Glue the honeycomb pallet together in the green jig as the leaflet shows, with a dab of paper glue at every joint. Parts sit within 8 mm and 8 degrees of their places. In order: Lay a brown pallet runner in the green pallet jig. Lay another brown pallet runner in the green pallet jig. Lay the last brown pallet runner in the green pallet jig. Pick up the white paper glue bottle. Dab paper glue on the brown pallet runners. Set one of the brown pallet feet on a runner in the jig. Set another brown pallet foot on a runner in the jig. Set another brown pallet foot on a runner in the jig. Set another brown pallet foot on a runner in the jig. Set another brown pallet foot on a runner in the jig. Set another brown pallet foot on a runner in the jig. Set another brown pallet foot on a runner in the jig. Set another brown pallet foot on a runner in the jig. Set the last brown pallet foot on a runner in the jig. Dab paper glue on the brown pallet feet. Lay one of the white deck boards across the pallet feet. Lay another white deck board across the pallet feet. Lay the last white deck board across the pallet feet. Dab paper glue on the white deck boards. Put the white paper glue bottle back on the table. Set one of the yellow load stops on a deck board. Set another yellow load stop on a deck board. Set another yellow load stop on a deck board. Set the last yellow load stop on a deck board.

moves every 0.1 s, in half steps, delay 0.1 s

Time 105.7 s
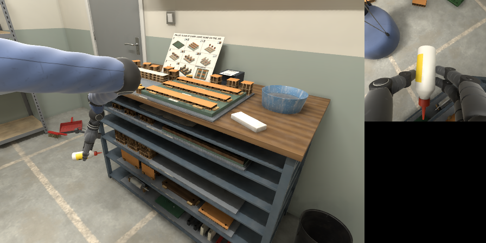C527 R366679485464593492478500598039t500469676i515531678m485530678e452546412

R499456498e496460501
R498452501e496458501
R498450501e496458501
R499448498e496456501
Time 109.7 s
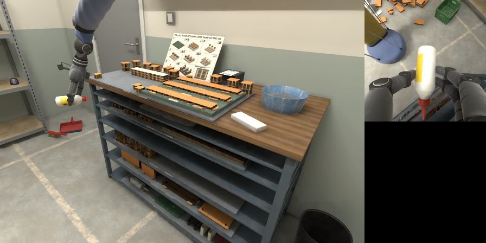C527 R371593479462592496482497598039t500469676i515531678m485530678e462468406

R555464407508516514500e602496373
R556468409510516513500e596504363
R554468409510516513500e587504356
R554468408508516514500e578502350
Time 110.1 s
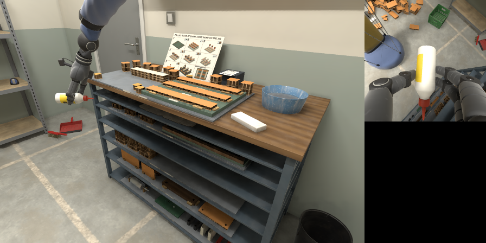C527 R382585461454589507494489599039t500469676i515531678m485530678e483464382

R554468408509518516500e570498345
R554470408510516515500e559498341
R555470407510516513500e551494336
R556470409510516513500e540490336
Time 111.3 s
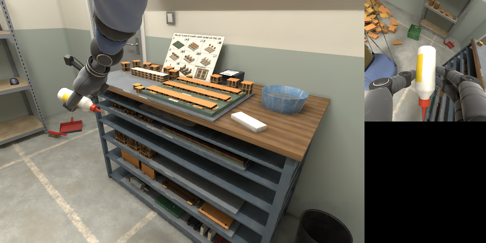C527 R419567404442568544536473589039t500469676i515531678m485530678e503455280

R561466398512518515500
R564466395512520515500
R567466392513520516500
R568464389513520516500e432444372
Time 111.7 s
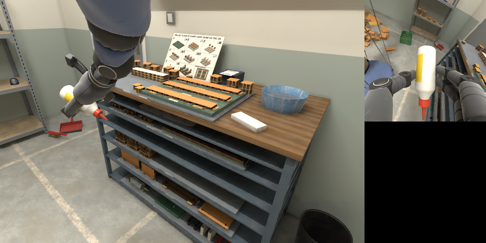C527 R433560382442558558551470581039t500469676i515531678m485530678e493444248

R567464387513522516500
R567464387513522516500
R567466387513520516500
R568466391513520516500e429462419
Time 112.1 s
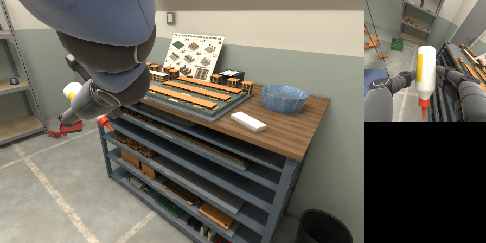C527 R448553359447546571566469569039t500469676i515531678m485530678e478431223

R565466392513520516500
R552472410510516515500
R537480436508512510500
R519488471504506505500
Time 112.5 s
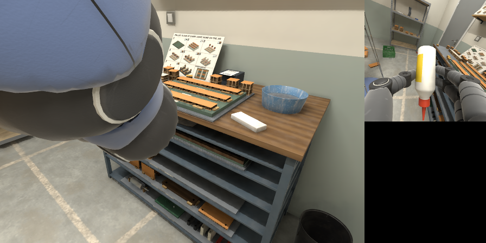C527 R461546339452535581577472557039t500469676i515531678m485530678e464423208

hold
R499498503501500502500
hold
hold
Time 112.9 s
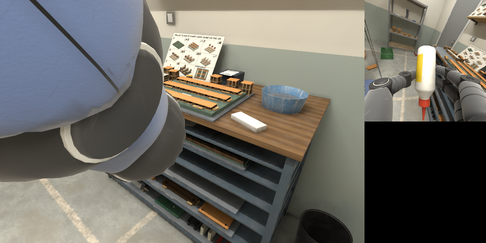C527 R463546336454533582579472555039t500469676i515531678m485530678e461423205

B502500501
B508499502
B517498504
B525497507
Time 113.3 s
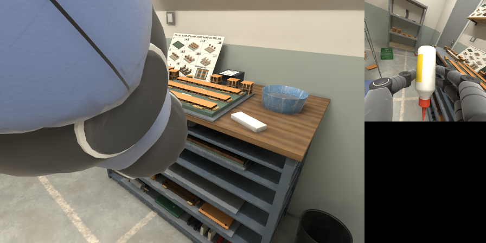C527 R463545338453533582578472556039t500469676i515531678m485530678e463423207

B533496509
B541495511
B547494512
B553494514
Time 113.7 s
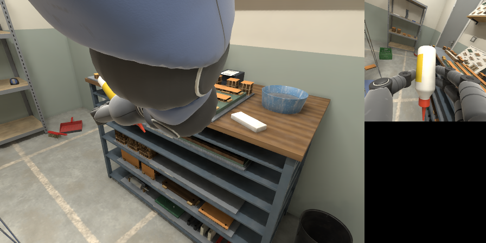C527 R472546355451533581577472558039t500469676i515531678m485530678e473423222

B558494515
B562493517
B564493517
B567493518
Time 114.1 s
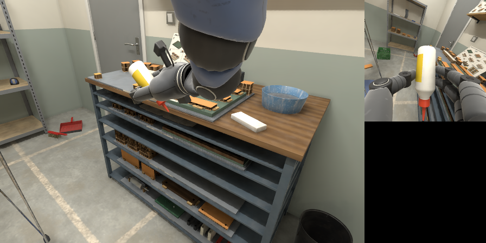C527 R483545383447533579574472561039t500469676i515531678m485530678e490423248

B568492518
B567492518
B566493518
B563493517
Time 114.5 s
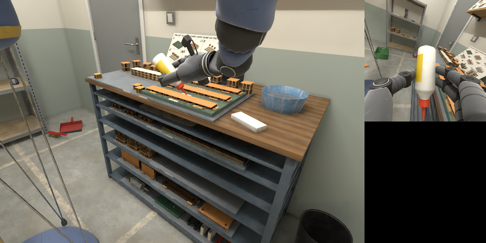C527 R495546415443533576571473565039t500469676i515531678m485530678e508423281

B560493516
B555494514
B549495513
B542495511
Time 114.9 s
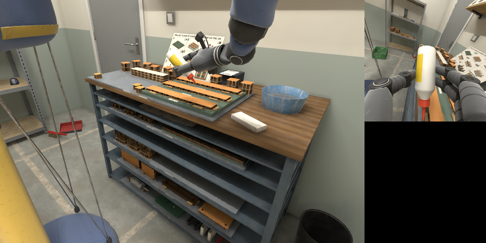C527 R504546444440533573568473568039t500469676i515531678m485530678e524423311

B535496510
B528497508
B520497505
B511498502
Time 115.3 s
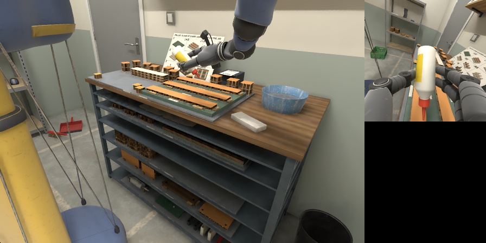C527 R508546461438533571566473570039t500469676i515531678m485530678e532423330

hold
hold
hold
hold
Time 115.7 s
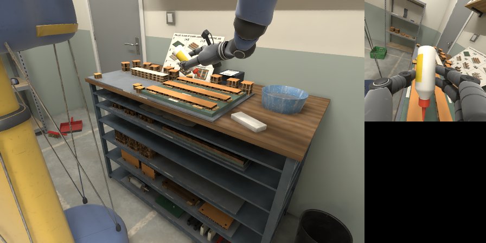C527 R509545462438533571566472570039t500469676i515531678m485530678e534422334

hold
hold
hold
hold
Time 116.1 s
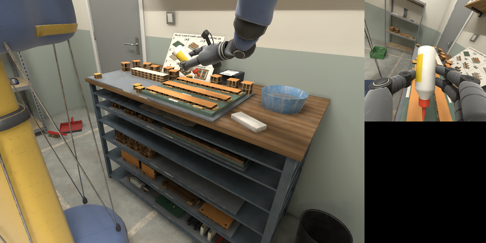C527 R509546462438533571566472570039t500469676i515531678m485530678e534423334

hold
R501478497
R510466492497500499500
R531498481493500494500
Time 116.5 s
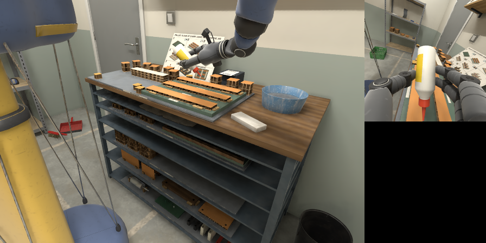C527 R510543462438533571566472570039t500469676i515531678m485530678e533422333

R549550472493500492500
R541596477493500494500
R522614489
R504596500
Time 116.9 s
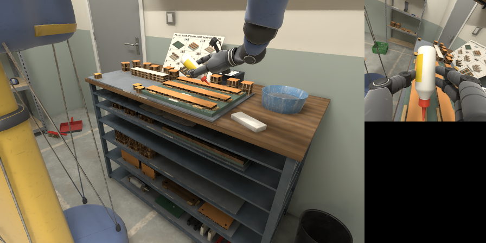C527 R518556457439538570565473571039t500469676i515531678m485530678e536422336

R498564501
R496530500
R495510498
R495500498
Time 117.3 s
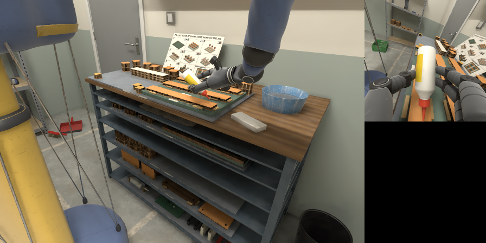C527 R518568457439538570565473571039t500469676i515531678m485530678e542430346

hold
hold
hold
hold
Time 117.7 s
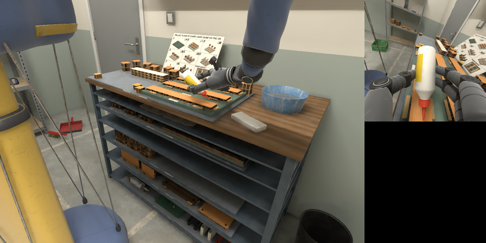C527 R518569457440539570565473571039t500469676i515531678m485530678e542430346

hold
R494496502
hold
hold
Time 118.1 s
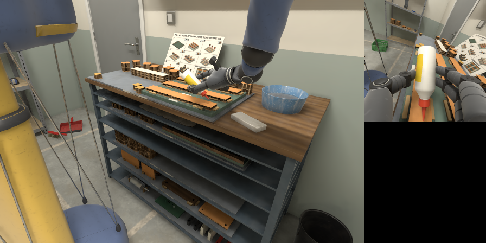C527 R518569458440539570565473571039t500469676i515531678m485530678e543430346

hold
R497508499
R495518498
R496520500e519518531
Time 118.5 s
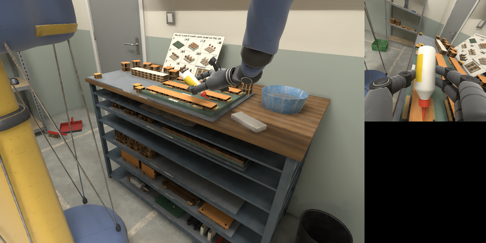C527 R518570458440539570565473571039t500469676i515531678m485530678e543431347

R497514499e516508530
R497508499
hold
hold
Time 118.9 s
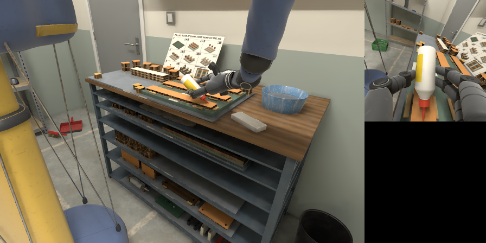C527 R517573458440539570565473571039t500469676i515531678m485530678e545432351

hold
hold
R501478502
R506464510
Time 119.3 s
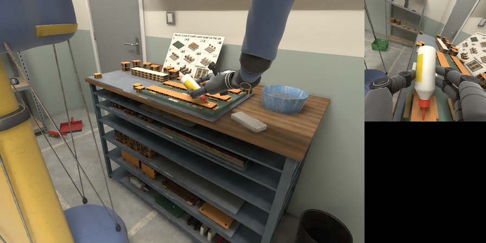C527 R517573458440539570565473571039t500469676i515531678m485530678e545432351

R527466536
R552476565
R568488585
R572498588
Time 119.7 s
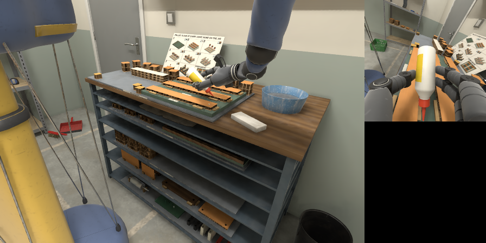C527 R525567467440539570565473571039t500469676i515531678m485530678e545431351

R559512571
R540522551
R519524525
R503518507
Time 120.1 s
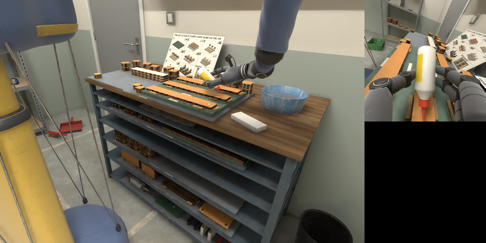C527 R537571481439539569564473572039t500469676i515531678m485530678e550438362

R497508497
hold
hold
hold
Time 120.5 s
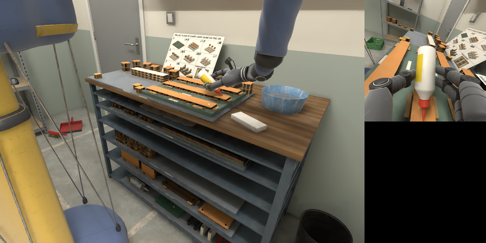C527 R537573481440539570565473571039t500469676i515531678m485530678e552439366

R497500499
R497502499501500502500
hold
hold
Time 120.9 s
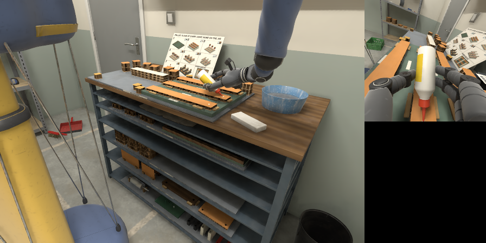C527 R537574481439538570565473571039t500469676i515531678m485530678e552440366

hold
hold
hold
R500478500
R506462509
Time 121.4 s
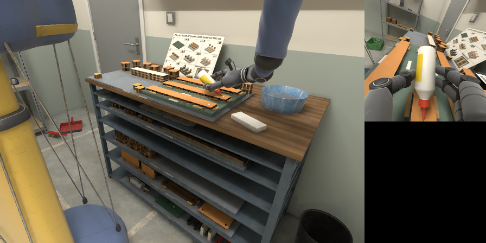C527 R537574481439538570565473571039t500469676i515531678m485530678e552440367

R527462535502500499500
R549474564503500501500
R568486585
R572496588503500501500
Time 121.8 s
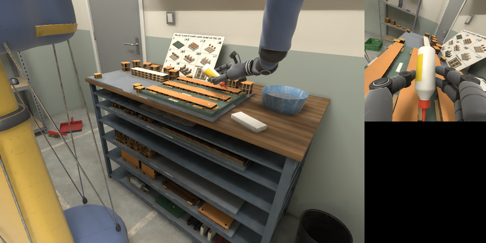C527 R544568490439537570565473571039t500469676i515531678m485529678e552440368

R557510574503500501500
R540522551
R519524525
R505518507
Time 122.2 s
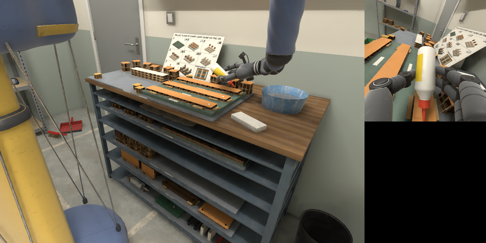C527 R556571504438536570565473571039t500469676i515531678m485529678e557446383

R497506499
hold
hold
hold
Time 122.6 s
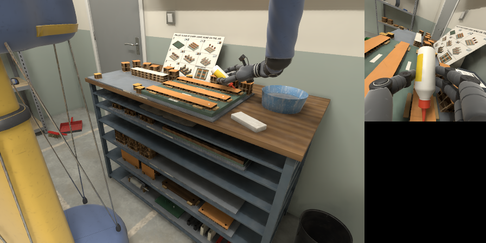C527 R556573505439536571565473571039t500469676i515531678m485529678e557448386

R498498501506500504500
R497498499509500507500
R497498497507500506500
hold
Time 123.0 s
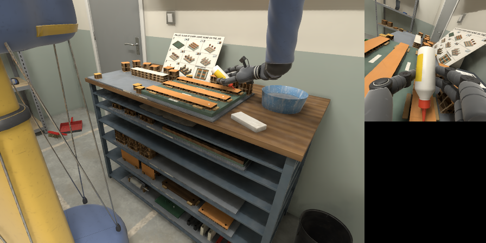C527 R556574505438531572566472570038t500469676i515531678m485529678e558450389

R496494500
hold
R496492500
R494478500
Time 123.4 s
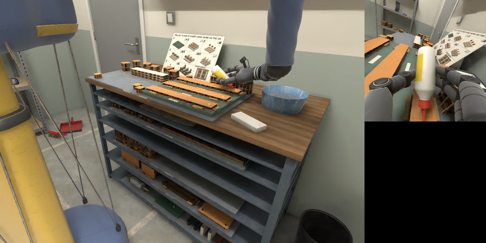C527 R556574505438531572566472569038t500469676i515531678m485529678e558451390

R488464507
R460464529
R430472556
R410484572
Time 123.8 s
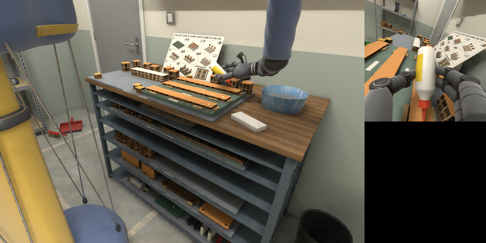C527 R551569509438530572566472569038t500469676i515531678m485529678e557448387

R407492576500500500500
R407494576
R410500570
R428510557
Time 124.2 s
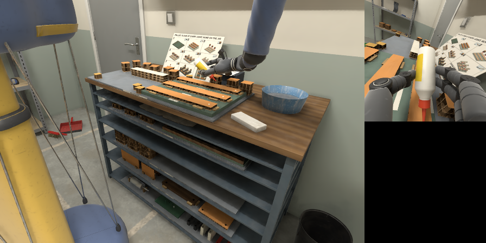C527 R532568525438530572567472569038t500469676i515531678m485529678e558450391

R448522538
R471524518
R487520505e502514532
R497508499
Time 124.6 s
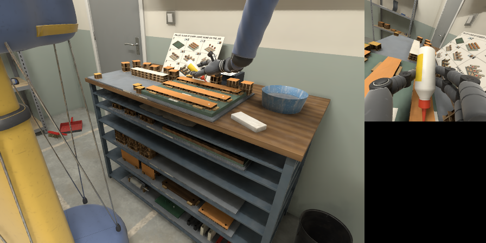C527 R523573532438530572566472569038t500469676i515531678m485529678e559454399

hold
hold
hold
R494480496
R489466489
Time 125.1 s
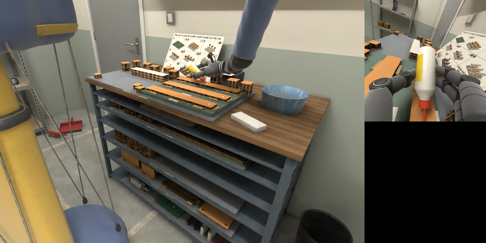C527 R523574532438530572567472569038t500469676i515531678m485529678e559454401

R467464461
R443474432
R426484411501500502500
R425494414
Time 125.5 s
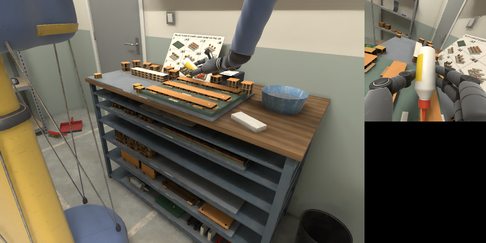C527 R517569525438531572567472569038t500469676i515531678m485529678e558450392

R439512427
R456524449503498501500
R476528473
R487522490
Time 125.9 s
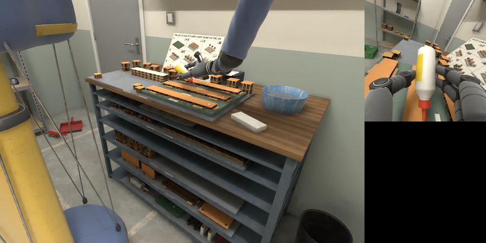C527 R505571510438530573567472569038t500469676i515531678m485529678e557448385

hold
R497500497
hold
hold
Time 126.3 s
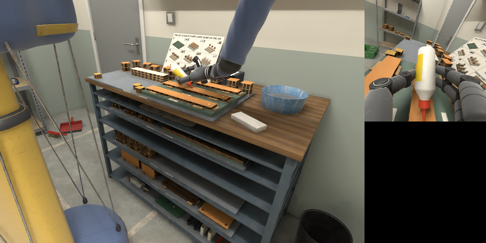C527 R504574509437529572567472569038t500469676i515531678m485529678e557450387

R496480495
R489466489
R467464461
R441472433
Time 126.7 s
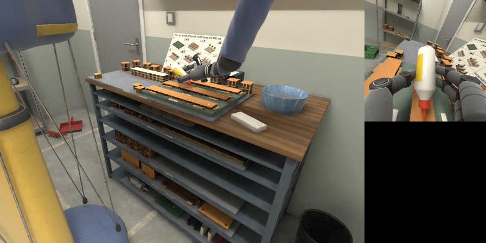C527 R503571508437529572567472569038t500469676i515531678m485529678e557448384

R427486415
R425496414
R439512427501500502500
R458524448
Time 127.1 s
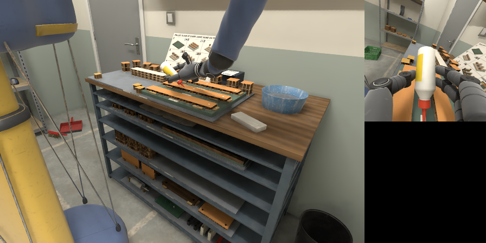C527 R490568492438529572567472569038t500469676i515531678m485529678e555443375

R476526473
R489520489
R495510498
hold
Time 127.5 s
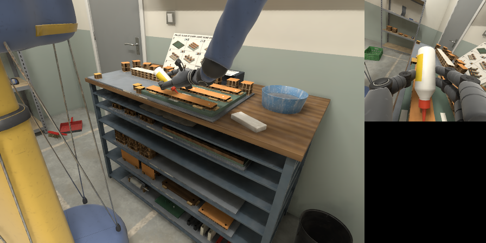C527 R484573485437529573567472569038t500469676i515531678m485529678e555445377

hold
R497496499
R497494499
R496480501
